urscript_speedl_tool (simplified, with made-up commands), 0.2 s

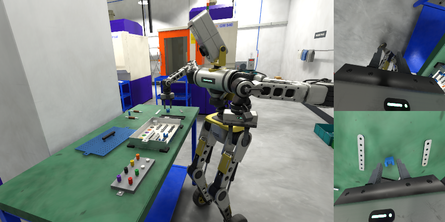R -15 430 1394, 0 100 0, 98 0 20, 40. L 251 331 580, 0 100 0, -93 0 36, 39. Base. Camera 478, -2 32 95, 100 5 0

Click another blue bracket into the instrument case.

right: speedl(in_tool([-0.002, 0.004, 0.061, 0.00, 0.00, -0.03]), a=5)
right: rq_move(162)
left: speedl(in_tool([0.000, 0.000, 0.000, 0.00, 0.00, 0.00]), a=5)
left: rq_move(164)
set_base([0.000, 0.000, 0.00])
